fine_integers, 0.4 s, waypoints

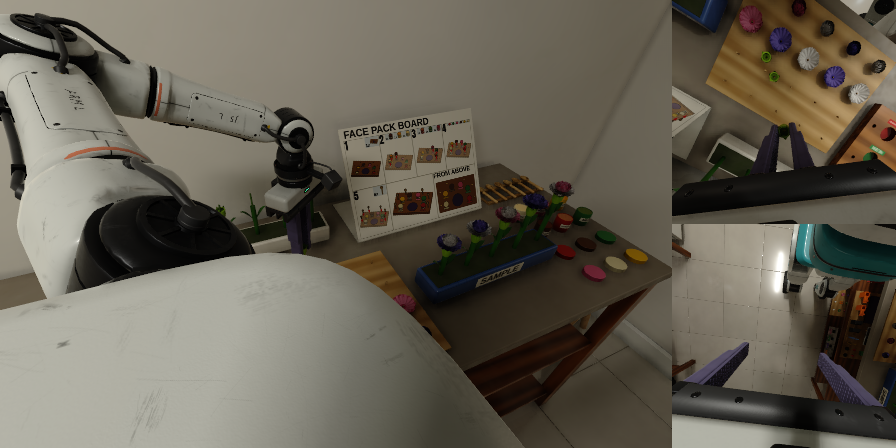R 331 -170 372, 0 0 -100, 0 100 0, 128. L 217 583 127, 0 0 -100, -75 -66 0, 19. Base. Head 69 39. Camera 101 80 603, 28 73 -63, 93 -36 0
33144,-16951,37238,-2,31416,24,12800,21670,58341,12665,28565,-12992,16,1934,0,0,0,12013,6802

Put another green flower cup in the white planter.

33142,-16949,37247,0,31413,19,12800,16811,70113,20984,24554,-19551,-46,0,0,0,0,12011,6803
